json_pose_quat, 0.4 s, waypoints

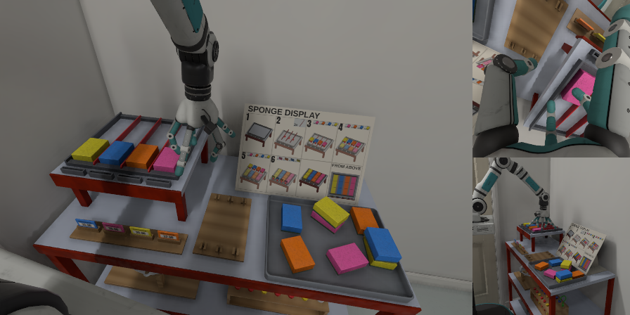R 548 68 224, -7 2 -100, 26 97 1, 82, tips 0 -49 147, 111 -36 131, 29 40 147, -29 39 147, -112 -37 129. Base. Camera 99 -156 596, 76 20 -62, 29 -96 5
{"arm": {"position": [0.548, 0.068, 0.224], "rotation": [0.036, -0.131, -0.991, -0.008], "gripper": 0.082, "thumb": [0.000, -0.049, 0.147], "index": [0.111, -0.036, 0.131], "middle": [0.029, 0.040, 0.147], "ring": [-0.029, 0.039, 0.147], "little": [-0.112, -0.037, 0.129]}, "base": [0.000, 0.000, 0.000]}

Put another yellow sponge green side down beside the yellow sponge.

{"arm": {"position": [0.563, -0.026, 0.210], "rotation": [0.023, -0.359, -0.933, -0.012], "gripper": 0.083, "index": [0.114, -0.037, 0.128], "little": [-0.112, -0.037, 0.130]}}
